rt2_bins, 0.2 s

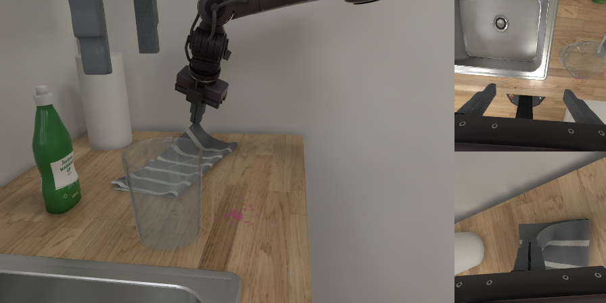R 590 -560 80, 27 -38 -88, -92 17 -35, 1. L 513 -7 315, 0 0 -100, 0 -100 0, 110. Camera 362 350 360, 16 -92 -37, -99 -16 -3

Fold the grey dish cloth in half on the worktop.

0 129 126 124 126 129 130 255 128 128 128 128 128 128 0
